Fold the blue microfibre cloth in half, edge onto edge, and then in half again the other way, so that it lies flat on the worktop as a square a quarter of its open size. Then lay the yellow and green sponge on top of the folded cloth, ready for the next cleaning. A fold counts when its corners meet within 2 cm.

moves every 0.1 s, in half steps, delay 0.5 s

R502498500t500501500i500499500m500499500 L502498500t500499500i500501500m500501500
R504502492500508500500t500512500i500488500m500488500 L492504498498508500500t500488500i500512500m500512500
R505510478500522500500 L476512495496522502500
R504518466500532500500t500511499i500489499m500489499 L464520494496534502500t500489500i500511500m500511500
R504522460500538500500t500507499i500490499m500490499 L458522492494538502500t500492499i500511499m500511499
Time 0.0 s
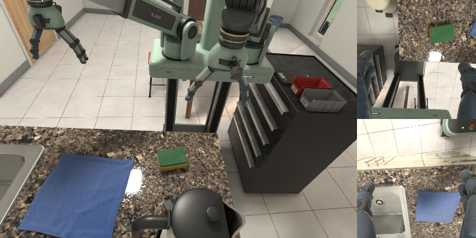C544 R412583394500600500600500502126t500425646i512574647m488574647e430532409 L533582351500600500400500498126t500575645i512426647m488426647e543530372

R504522458500540500500t500506500i500489500m500489500 L456522490494540502500t500494500i500511500m500511500
R506522458500542500500t500506500i500488500m500488500 L454524492494540502500t500494500i500511500m500511500
R506522458500542500500t500506500i500488500m500488500 L456524490494540502500t500494500i500512500m500512500
R506522460500540500500t500507500i500488500m500488500 L456522490494540504500t500493500i500512500m500512500
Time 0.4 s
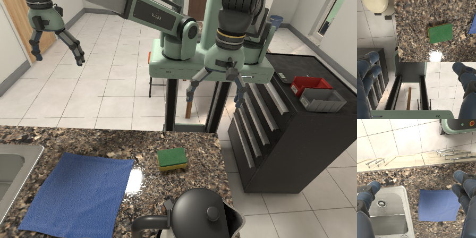C544 R413584392500600500600500495110t500436646i512563647m488563647e430533408 L530583351500600499400500505110t500565646i512437647m488437647e542531372

R506522460500540500500t500508500i500488500m500488500 L456522492494540504500t500492500i500512500m500512500
R506522460498540500500t500509500i500488500m500488500 L456524492494540504500t500492500i500512500m500512500
R506522460498540500500t500509500i500495500m500495500 L458526492494540502500t500491500i500505500m500505500
R506524460500540500500t500509500i500495500m500495500 L458526492494540502500t500491500i500505500m500505500
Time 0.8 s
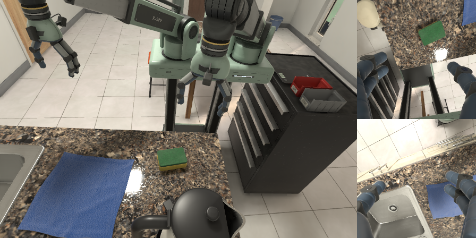C544 R413588385500600500596500471090t500443646i512550647m488550647e430536402 L522587349498600496404499529091t500557646i512449647m488449647e536534372

R506526462500540500500t500509500i500497500m500497500 L458526492494540502500t500491500i500504500m500504500
R506526462500540502500t500506500i500499500m500499500 L460526492494540504500t500490500
R506526464500540502500t500506499i500494499m500494499 L460526492494540504500t500495499i500506499m500506499
R506526464500540500500t500505500i500499500m500499500 L460528492494540504500t500495500i500501500m500501500
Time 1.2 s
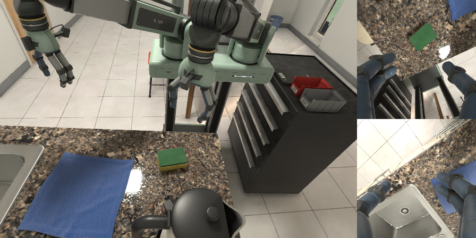C544 R414593378500600500586500448068t500452646i512537647m488537647e430539396 L514592348495600493414499551069t500548646i512462647m488462647e530538372

R504528464500540500500t500507499i500494499m500494499 L458532492494540502500t500493499i500505499m500505499
R504532460498540500500t500514498i500491499m500491499 L458534492494538502500t500498500i500498500m500498500
R506538456498540500500t500501500i500501500m500501500 L454538490494538502500
R508542452500540500500t500497501 L452544490494538502500
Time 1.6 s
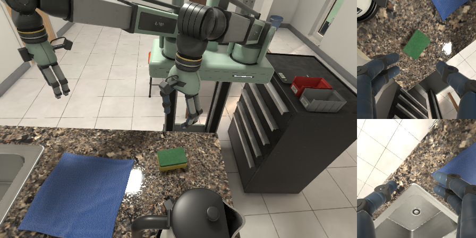C544 R415598371500600500571500429056t500461646i512534647m488534647e430543390 L506596346492599492429500571054t500537646i512467647m488467647e525542372

R508546452500540500500 L447548488492540504500
R508548450500540500500 L447552488494540504500
R506552452498540500500 L449554488494540504500
R506552454500540500500 L450556490494540502500
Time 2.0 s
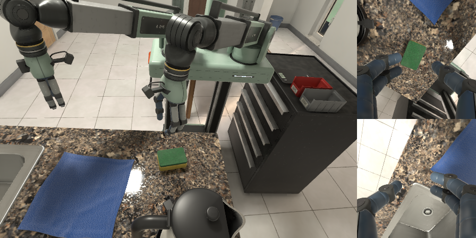C544 R415603364500600500551500414039t500472644i512527646m488527646e430548384 L499602345488599491448502585046t500532645i512469646m488469646e520547371

R506554454500540500500 L450558490492540502500
R508554454500540502500 L452558490494540502500
R506552458498538502500 L456554490494538504500
R506546464498534500500 L462548492496534504500
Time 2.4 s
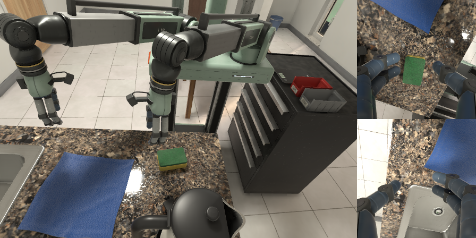C544 R416612356500600500529500404049t500466646i512532646m488532646e431554376 L489611343484598491470504595049t500534645i512467646m488467646e514554369

R505534474498524500500 L472534495496524502500
R503518486500514500500
hold
hold
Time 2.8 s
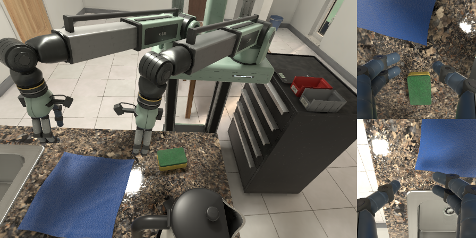C544 R417621348500600501505501400049t500466646i512532646m488532646e431562368 L480622341481598491493507600049t500534645i512467646m488467646e508563366

hold
R502496500
hold
R502494500 L502496500
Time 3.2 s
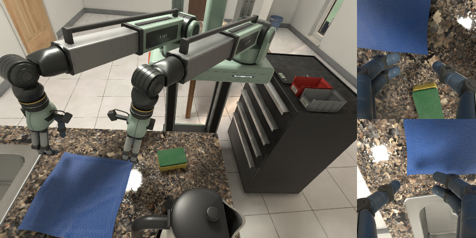C544 R417627343500600500491500400049t500466646i512532646m488532646e431568364 L475627340479597492507509599049t500534645i512467646m488467646e504569364

R504494500
L504496500
hold
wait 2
R504520500t500505500i500496501m500496501 L490520500500500502500t500495500i500504500m500504500
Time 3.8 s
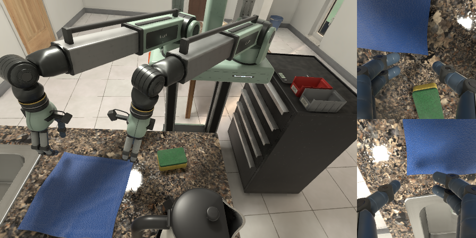C544 R417627343500600500491500400049t500466646i512532646m488532646e431568364 L475627340479597492507509599049t500534645i512467646m488467646e504569364

R506546498 L478542499498500504500
R506566498500498500500t500505500i500495500m500495500 L470562497498500506500i500504500m500504500
R506570498t500503499i500498499m500498499 L470568497t500497500i500504500m500504500
R506562498t500508498i500494498m500494498 L478562499500498504500t500496499
R506552498t500503500i500498500m500498500 L486552499t500499500
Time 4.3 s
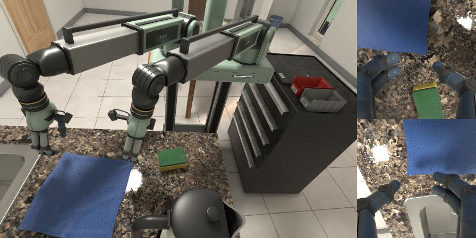C544 R417627343500600500491500400049t500466646i512532646m488532646e431568364 L475627340479597492507509599049t500534645i512467646m488467646e504569364

R504542500t500505499i500496500m500496500 L494542500t500495499i500503500m500503500
R502534500t500497501i500501501m500501501 L498536500498500502500t500501500i500499500m500499500
R502522500 L500522500t500496500i500503500m500503500
Lt500502501i500500501m500500501
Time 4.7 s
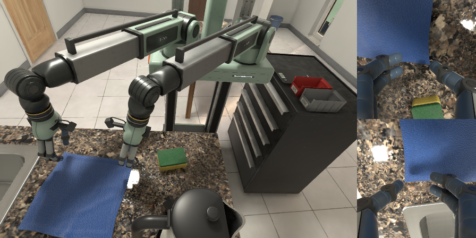C544 R418637343500600500492500400040t500471646i512528647m488528647e432576363 L471636339476597492506510599041t500529645i512471646m488471646e501577364

L502504500
Ri500502501m500502501 Lt500504501i500499500
Rt500498501i500503501m500503501
Lt500504501m500499500
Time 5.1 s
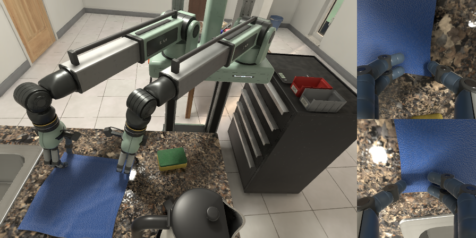C544 R418645342500600500492500400032t500476645i512525646m488525646e432583363 L469645339475597491505510599034t500525645i512474646m488474646e500585364

Rt500504501i500497501m500497501 Lt500497501i500505500m500505500
Rt500505500i500496501m500496501
Rt500506500 Lm500505500
Rt500506499i500495500m500495500 Lt500495500i500505500m500506500
Rt500506500i500495500m500495500 Lt500495500i500505500m500506500
Rt500506500i500495500m500495500 Lt500495500i500505500m500506500
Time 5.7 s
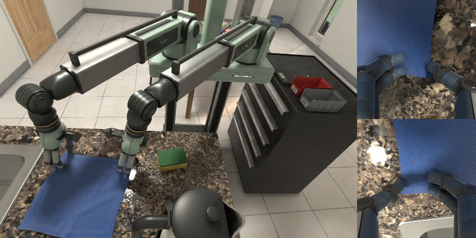C544 R419646342500600500492500400035t500473646i512525646m488525646e432584363 L469645339475596491505511599034t500525645i512474646m488474647e500586364

Rt500505500i500495500m500495500 Lt500495500i500505500m500506500
Rt500505500i500496500m500495500 Lt500495500i500505500m500506500
Rt500505500i500496500m500496500 Lt500495500i500505500m500506500
Rt500505500i500496501m500496501 Lt500495500i500505500m500506500
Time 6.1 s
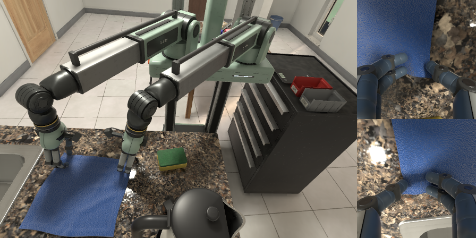C544 R419646342500600499492499400026t500479646i512522647m488522647e432584363 L469645340475596491506511599027t500523645i512479647m488479647e500586364

Rt500505500i500496501m500496501 Lt500495500i500505500m500501500
Rt500505500i500496501 Lt500495500i500505500m500499500
Rt500506500i500495500m500495500 Lt500495500i500505500
Rt500506500i500495500m500499500 Lt500495500i500505500
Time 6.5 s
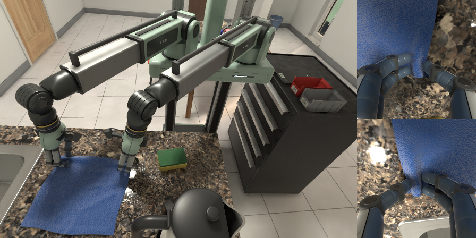C544 R419646342500600499492499400014t500485646i512516646m488516646e432584363 L469645339475596491505511599016t500517645i512484647m488484647e500586364

Rt500502499i500494500 Lt500495500i500506500
Ri500494500 Lt500495499i500506499
Rt500511495i500493497m500492497 Lt500494499i500508499
Rt500520490i500488494m500486495 Lt500494497i500507497m500503499
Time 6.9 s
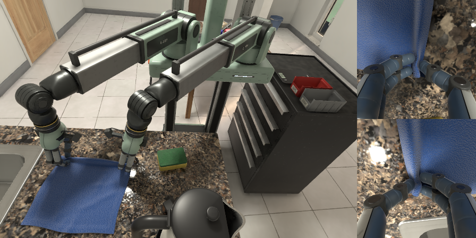C544 R419646342500600499492499400007t500489646i512513647m488513647e432584363 L469645339475596490506511599006t500511645i512490647m488486647e500586364

Rt500527485i500483491m500481492 Lt500486493i500513494m500510497
Lt500477487i500520489m500517493
R500500510t500524486 L502498508t500476486i500522489m500518493
R503490524 L503488522
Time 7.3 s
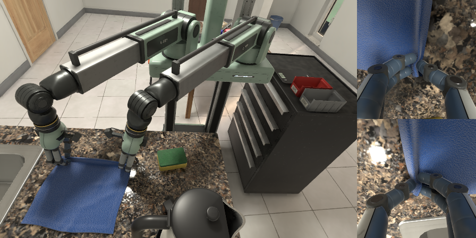C544 R419646342500600500492500400003t500490647i512510647m488512647e432584363 L469645339475596490506511599002t500508646i512492648m488485646e500586364

R504484542 L504482542m500514494
R505484562 L507484560
R505488574 L509490574
R508492580 L510494580
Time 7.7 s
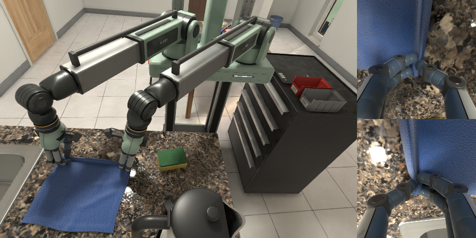C544 R419646342500600500492500400000t500493646i512509646m488509646e432584363 L469646339475596490505511599000t500506645i512493648m488489645e500586364

R507496576 L509496576
R507496568 L507496568
R506496550 L506496548
L503498528
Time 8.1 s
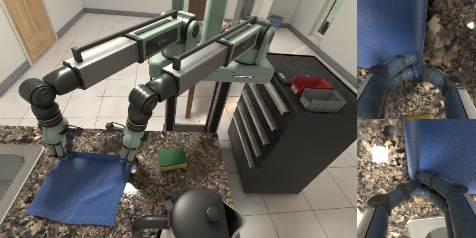C544 R419644348500600500492500400000t500493646i512509646m488509646e433582369 L469644345475596491505511599000t500506645i512493648m488490645e501584370

hold
hold
hold
hold
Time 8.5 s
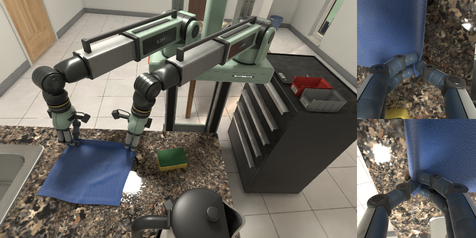C544 R420644361500600500492500400000t500493646i512509646m488509646e435582381 L470643358475596490505511599000t500506645i512493648m488490645e503584382

hold
R502500502
hold
hold
